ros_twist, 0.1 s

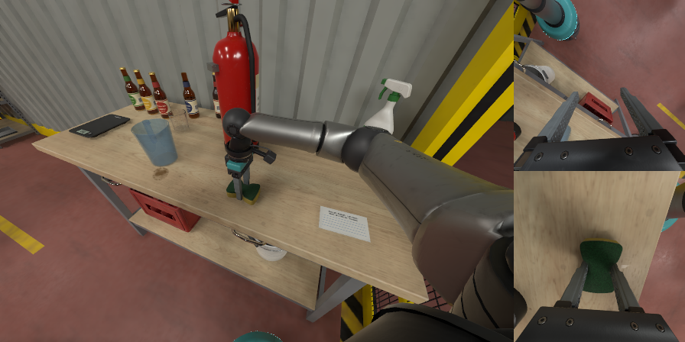R 441 -128 18, 0 0 -100, -70 71 0, 40. L 419 349 240, 0 0 -100, 0 100 0, 80. Camera 88 -32 425, 69 -28 -67, -38 -93 0

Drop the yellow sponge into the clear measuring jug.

right_twist: {linear: {x: -0.027, y: 0.023, z: 0.000}, angular: {x: 0.00, y: 0.00, z: 0.00}}
right_gripper: {position: 0.038}
left_twist: {linear: {x: 0.000, y: 0.000, z: 0.000}, angular: {x: 0.00, y: 0.00, z: 0.00}}
left_gripper: {position: 0.080}
